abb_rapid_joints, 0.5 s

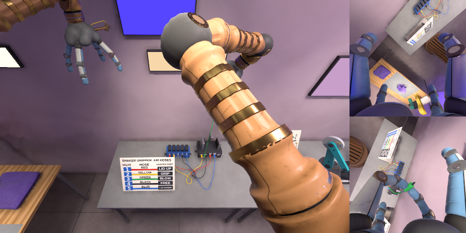R joints -34 113 103 97 -86 -95 -38, 761 -213 837, 19 50 -84, 93 -36 0, 9, tips 0 -14 162, 116 0 176, 0 15 162, -116 0 177. L joints 46 107 -78 77 -76 105 -56, 764 337 967, 0 0 -100, 0 -100 0, 195, tips 0 110 179, 110 0 179, 0 -110 179, -110 0 179. Torso joints 823. Base. Camera 123 0 1272, 72 -3 -70, -4 -100 0
T_ROB_R: MoveAbsJ [-34.5,113.1,102.9,97.0,-86.1,-95.2,-37.9], vmax, fine, tool0;
T_ROB_R: g_MoveTo 8.6;
T_ROB_R: Set_thumb [0.0,-13.6,162.2];
T_ROB_R: Set_index [115.9,0.3,176.5];
T_ROB_R: Set_middle [0.1,14.6,161.9];
T_ROB_R: Set_ring [-115.7,-0.2,176.9];
T_ROB_L: MoveAbsJ [46.4,106.5,-77.9,76.7,-76.3,105.1,-56.1], vmax, fine, tool0;
T_ROB_L: g_MoveTo 195.4;
T_ROB_L: Set_thumb [0.0,109.8,178.8];
T_ROB_L: Set_index [109.8,0.0,178.8];
T_ROB_L: Set_middle [0.0,-109.8,178.8];
T_ROB_L: Set_ring [-109.8,0.0,178.8];
Set_torso [823.3];
Set_base [0.0,0.0,0.0];

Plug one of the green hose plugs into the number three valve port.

T_ROB_R: MoveAbsJ [-34.5,113.1,102.9,96.9,-86.1,-95.2,-37.9], vmax, fine, tool0;
T_ROB_R: g_MoveTo 0.0;
T_ROB_R: Set_thumb [0.0,-10.4,159.9];
T_ROB_R: Set_index [116.0,0.3,176.4];
T_ROB_R: Set_middle [0.1,7.8,157.2];
T_ROB_R: Set_ring [-116.4,-0.2,177.0];
T_ROB_L: MoveAbsJ [46.4,106.5,-77.9,76.6,-76.4,105.1,-56.1], vmax, fine, tool0;
Set_base [-10.9,-16.6,-1.3];
